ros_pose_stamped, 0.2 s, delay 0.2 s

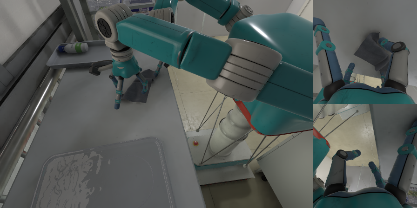R 388 -140 950, -29 -28 -91, 51 -85 10, 31, tips 0 -22 123, 101 0 103, 0 22 123, -96 0 108. L 577 34 978, 0 -1 -100, 91 -41 0, 83, tips 0 48 123, 95 0 110, 0 -48 123, -95 0 109. Camera 523 410 1328, -6 -64 -77, -99 12 -2
right_pose: {position: {x: 0.3882, y: -0.1398, z: 0.9501}, orientation: {x: 0.945, y: 0.253, z: -0.183, w: 0.101}}
right_gripper: {position: 0.0312}
right_thumb: {thumb_x: 0.0000, thumb_y: -0.0223, thumb_z: 0.1229}
right_index: {index_x: 0.1013, index_y: 0.0000, index_z: 0.1033}
right_middle: {middle_x: 0.0000, middle_y: 0.0223, middle_z: 0.1230}
right_ring: {ring_x: -0.0963, ring_y: 0.0000, ring_z: 0.1085}
left_pose: {position: {x: 0.5766, y: 0.0340, z: 0.9776}, orientation: {x: 0.840, y: 0.543, z: -0.002, w: 0.003}}
left_gripper: {position: 0.0833}
left_thumb: {thumb_x: 0.0000, thumb_y: 0.0483, thumb_z: 0.1235}
left_index: {index_x: 0.0946, index_y: 0.0000, index_z: 0.1100}
left_middle: {middle_x: 0.0000, middle_y: -0.0484, middle_z: 0.1233}
left_ring: {ring_x: -0.0953, ring_y: 0.0000, ring_z: 0.1095}

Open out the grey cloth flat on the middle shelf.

right_pose: {position: {x: 0.3880, y: -0.1402, z: 0.9488}, orientation: {x: 0.943, y: 0.253, z: -0.188, w: 0.103}}
right_gripper: {position: 0.0316}
right_thumb: {thumb_x: 0.0000, thumb_y: -0.0222, thumb_z: 0.1233}
right_index: {index_x: 0.1016, index_y: 0.0000, index_z: 0.1000}
right_middle: {middle_x: 0.0000, middle_y: 0.0226, middle_z: 0.1234}
right_ring: {ring_x: -0.0959, ring_y: 0.0000, ring_z: 0.1089}
left_pose: {position: {x: 0.5773, y: 0.0333, z: 0.9709}, orientation: {x: 0.837, y: 0.547, z: -0.002, w: 0.002}}
left_gripper: {position: 0.0731}
left_thumb: {thumb_x: 0.0000, thumb_y: 0.0433, thumb_z: 0.1235}
left_index: {index_x: 0.0965, index_y: 0.0000, index_z: 0.1082}
left_middle: {middle_x: 0.0000, middle_y: -0.0404, middle_z: 0.1233}
left_ring: {ring_x: -0.0969, ring_y: 0.0000, ring_z: 0.1085}
